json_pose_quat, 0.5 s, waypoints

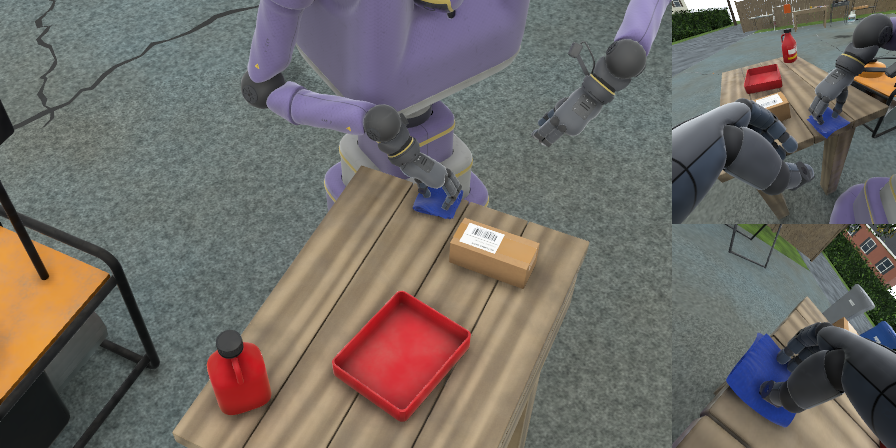R 337 -163 820, 5 -3 -100, 82 57 2, 31, tips 26 25 106, 26 72 107, 7 72 107. L 410 45 939, -45 -23 -86, -48 88 1, 20, tips 27 -16 106, 26 -52 107, 7 -52 107. Camera 1289 -881 2112, -58 30 -75, 52 85 -6
{"right": {"position": [0.337, -0.163, 0.820], "rotation": [0.030, 0.466, 0.884, -0.003], "gripper": 0.031, "thumb": [0.026, 0.025, 0.106], "index": [0.026, 0.072, 0.107], "middle": [0.007, 0.072, 0.107]}, "left": {"position": [0.410, 0.045, 0.939], "rotation": [0.256, 0.239, -0.935, 0.060], "gripper": 0.020, "thumb": [0.027, -0.016, 0.106], "index": [0.026, -0.052, 0.107], "middle": [0.007, -0.052, 0.107]}}

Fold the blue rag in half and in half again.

{"right": {"position": [0.336, -0.157, 0.818], "rotation": [0.029, 0.504, 0.863, -0.005], "thumb": [0.027, 0.026, 0.106], "index": [0.026, 0.073, 0.107], "middle": [0.007, 0.073, 0.107]}, "left": {"thumb": [0.027, -0.017, 0.106], "index": [0.026, -0.052, 0.106], "middle": [0.007, -0.052, 0.106]}}
